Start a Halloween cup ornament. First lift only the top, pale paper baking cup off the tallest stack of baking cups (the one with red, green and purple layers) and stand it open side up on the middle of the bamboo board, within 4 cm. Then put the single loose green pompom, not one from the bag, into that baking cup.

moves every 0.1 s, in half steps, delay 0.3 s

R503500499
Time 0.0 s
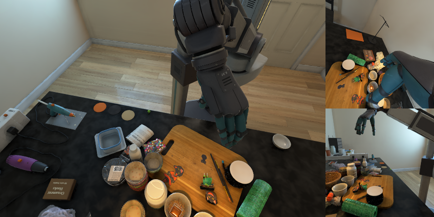C551 R533577304499600499552500414093t515490622i521603619m504605623r487605619l472601598e529539343

hold
R501502498e500500500
Re499498502
Re501496503
Re501496503
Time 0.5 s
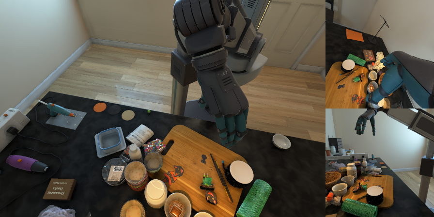C551 R533577304500600499552500415093t515490622i521603619m504605623r487605619l472601598e529539343

Re502494504
R503500499e502494504
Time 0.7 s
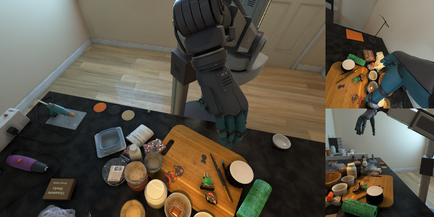C551 R532577304500600499552500415093t515490622i521603619m504605623r487605619l472601598e529539343

Re503494502
R503498499e501494503
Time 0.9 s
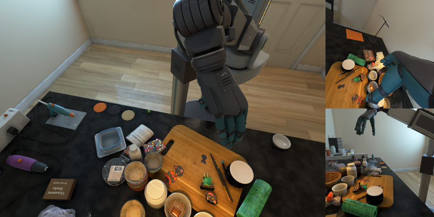C551 R532577304500600499552500415093t515490622i521603619m504605623r487605619l472601598e529539343

hold
R503498499e499498502
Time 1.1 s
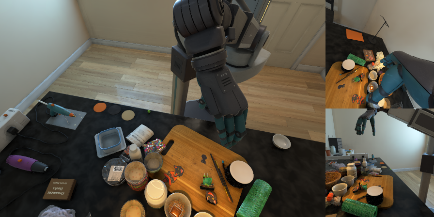C551 R532578304500600499552500415093t515490622i521603619m504605623r487605619l472601598e529538344

hold
hold
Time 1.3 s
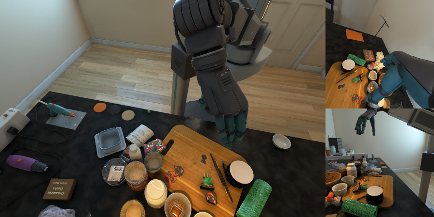C551 R532577304500600499552500415093t515490622i521603619m504605623r487605619l472601598e529538344

hold
hold
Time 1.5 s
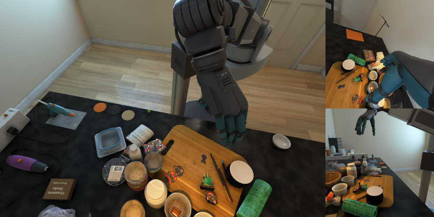C551 R533577304500600499552500415093t515490622i521603619m504605623r487605619l472601598e529538344

hold
Rr500499500
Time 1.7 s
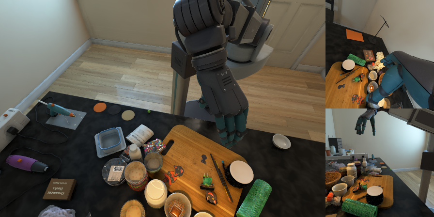C551 R533577304500600499552500415093t515490622i521603619m504605623r487605619l472601598e529537344

Ri501500500m501500500r500482503l500494503
Ri502500500m502500500r501452496l501474507
Ri502500500r502439475l507445495
Rr503450462l509442475
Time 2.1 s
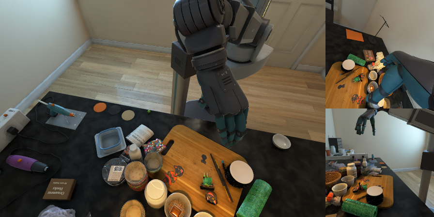C551 R533577304500600499552500415093t515490622i521603619m504605623r487605619l472601598e529537344

Rr503474464l507463469
Rr501492484
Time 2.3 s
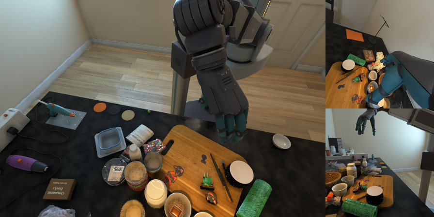C551 R533577304500600499552500415093t515490622i522603619m505605623r488583622l472592603e529537344

Rr501498496l502497493
R501500498t500502500i500499501m500498500r500499496l502498494
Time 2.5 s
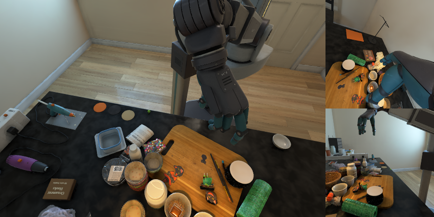C551 R533577304500600499552500415093t515490622i523603619m506605623r489541599l478547596e529537344

R497504498500504500500t500505500i500496502m500495500
R488508497500510500500t500508500i500493502m500492500l501499497
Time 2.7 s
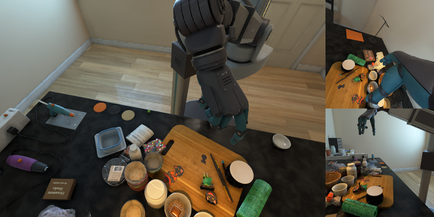C551 R533577304500600499552500415093t515490622i523603619m506605623r491532582l480535576e529537344

R475516499499520502500t500510500i500491503m500490500
R463524500497528501500t500511500i500490502m500489500
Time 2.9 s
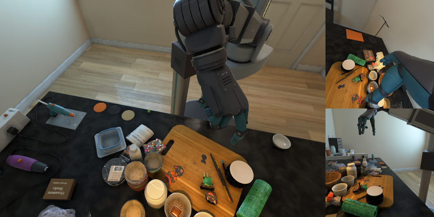C551 R532577304500600499552500415093t515491622i523603619m506605623r491532582l481533574e529537344

R453530501497532501500t500511500i500491502m500489500
R450530499497534501500t500511500i500491501m500489500
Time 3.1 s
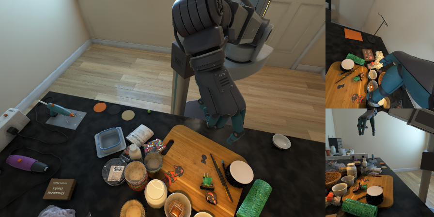C551 R531578304500600499549499413089t515495622i523599620m506600623r491531579l481532571e529538345

R450530499497536501500t500509500i500491500m501489500
R449532501497536501500t500506500i500490500m501489500
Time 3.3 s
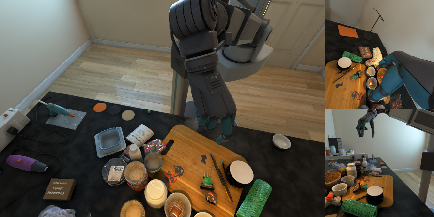C551 R527581304500600498539499408076t515502622i523593622m506593623r491531579l481532571e528541347

R449532501497536501500t500505500i500490500m500489500
R450532499496536502500t500505500i500489500m500489500
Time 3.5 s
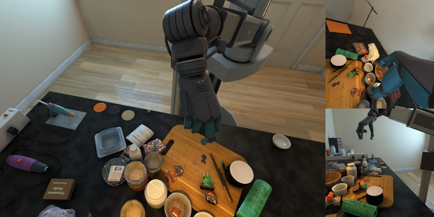C551 R521584304500600497527498404063t515509622i523587623m506586623r491531579l481532571e526544349

R449532501496538502500t500506500i500489500
R449534501497538501500t500507500i500494500m500495500
